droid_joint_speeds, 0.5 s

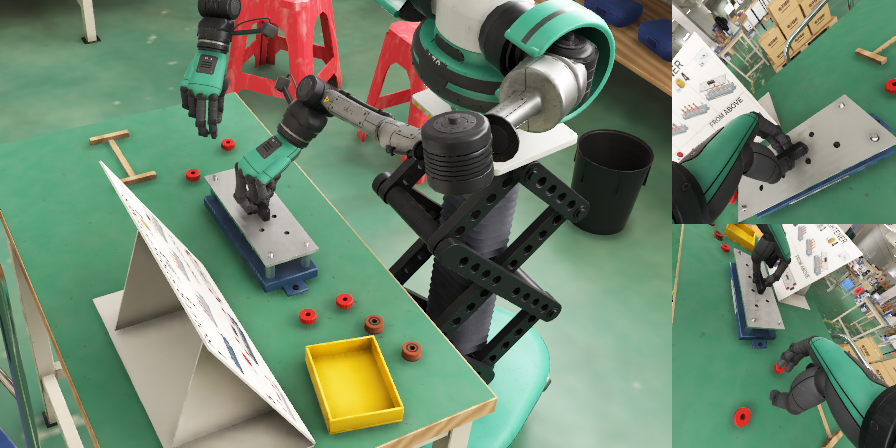R joints 83 82 -88 118 94 -45 -19, 447 -248 93, 0 0 -100, 64 76 0, 37, tips 15 21 125, 24 73 126, 6 73 125, -10 41 66, -21 39 60. L joints 96 28 -104 115 45 -79 96, 468 0 83, 1 0 -100, -100 -1 -1, 7, tips 14 -34 124, 24 -56 126, 6 -56 125, -10 -43 56, -22 -42 51. Torso joints 244. Base. Camera 997 1161 1053, -40 -67 -62, -88 48 5

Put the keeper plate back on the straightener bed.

[0.00, 0.00, 0.00, 0.00, 0.00, 0.00, 0.00, 0.62, 0.000, 0.000, 0.000, 0.000, 0.000, 0.000, 0.000, 0.000, 0.000, 0.000, 0.000, 0.000, 0.000, 0.000, 0.000, -0.02, -0.01, -0.01, -0.02, -0.02, 0.01, 0.01, 1.00, 0.000, 0.000, 0.000, 0.000, 0.000, 0.000, 0.000, 0.000, 0.000, 0.000, 0.000, 0.000, 0.000, 0.000, 0.000, 0.000, 0.000, 0.000, 0.000]
